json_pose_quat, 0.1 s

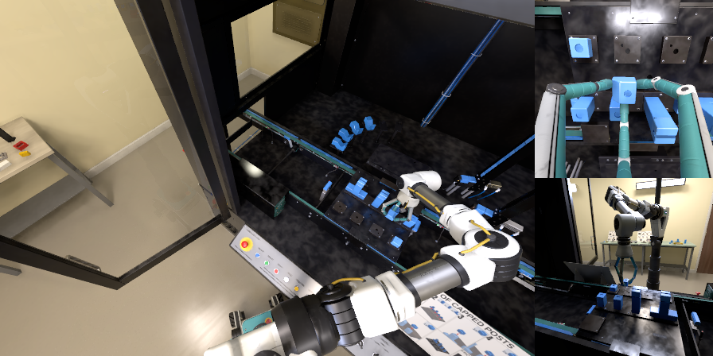R 293 -761 265, 0 0 -100, 100 3 0, 35, tips 0 -26 198, 22 13 199, -16 10 197. Base. Camera 40 -36 1277, 54 -18 -82, -33 -94 -1
{"arm": {"position": [0.293, -0.761, 0.265], "rotation": [0.001, -0.696, -0.718, 0.000], "gripper": 0.035, "thumb": [0.000, -0.026, 0.198], "index": [0.022, 0.013, 0.199], "middle": [-0.016, 0.010, 0.197]}, "base": [0.000, 0.000, 0.000]}

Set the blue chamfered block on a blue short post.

{"arm": {"position": [0.314, -0.813, 0.263], "rotation": [0.001, -0.697, -0.717, 0.001], "gripper": 0.020, "thumb": [0.000, -0.014, 0.195], "index": [0.009, -0.001, 0.194], "middle": [-0.010, 0.006, 0.195]}}
